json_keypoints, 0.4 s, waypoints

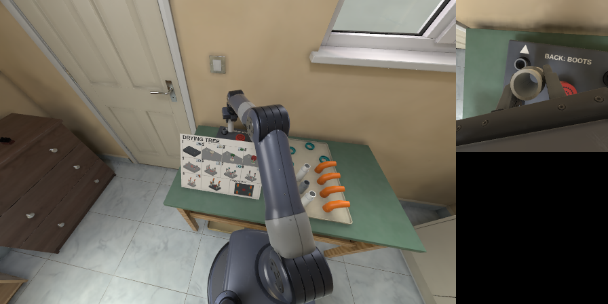R 733 271 188, 41 15 -90, 35 -94 0, 37. Base. Head 10 51. Camera 17 167 769, 63 11 -77, 17 -99 0
{"arm": {"points": [683.8, 253.0, 295.3, 723.3, 297.8, 187.4, 743.3, 244.6, 187.6]}, "base": [0.0, 0.0, 0.000], "head": [0.169, 0.882]}

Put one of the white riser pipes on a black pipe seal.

{"arm": {"points": [696.0, 279.2, 289.7, 737.2, 319.4, 181.8, 753.8, 275.4, 182.0]}, "base": [0.0, 0.1, 0.000]}
